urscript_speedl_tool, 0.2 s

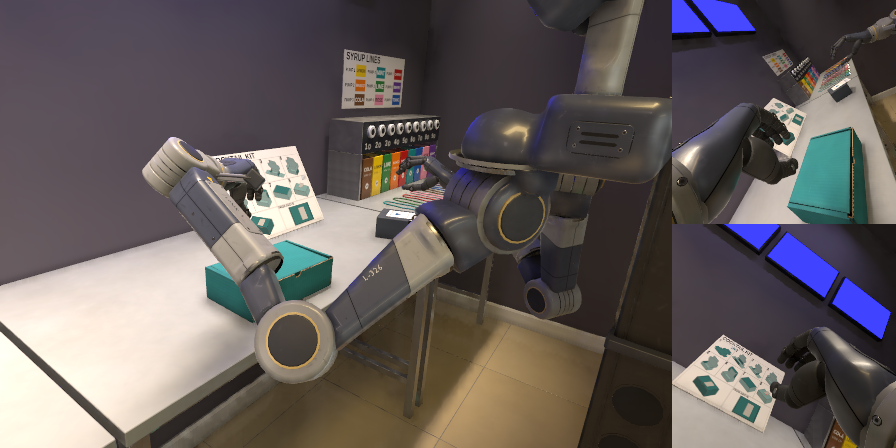R 204 241 1180, -82 42 40, -38 -91 19, 29, tips 15 25 124, 21 69 125, 4 70 125, -13 70 122, -28 72 109. L -157 225 794, 14 82 56, -20 57 -80, 30, tips 15 -24 124, 21 -70 125, 4 -69 125, -12 -70 122, -28 -72 109. Base. Camera 1368, 1 31 95, 100 -4 0

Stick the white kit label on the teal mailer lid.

speedl(in_tool([-0.154, -0.053, -0.026, -0.20, 0.10, -0.04]), a=5) # right
rq_move(176) # right
set_thumb([0.000, 0.000, 0.000]) # right
set_index([0.000, 0.000, 0.000]) # right
set_middle([0.000, 0.000, 0.000]) # right
set_ring([0.000, 0.000, 0.000]) # right
set_little([0.000, 0.000, 0.000]) # right
speedl(in_tool([0.000, 0.000, 0.000, 0.00, 0.00, 0.00]), a=5) # left
rq_move(175) # left
set_thumb([0.000, 0.000, 0.000]) # left
set_index([0.000, 0.000, 0.000]) # left
set_middle([0.000, 0.000, 0.000]) # left
set_ring([0.000, 0.000, 0.000]) # left
set_little([0.000, 0.000, 0.000]) # left
set_base([0.000, 0.000, 0.00])
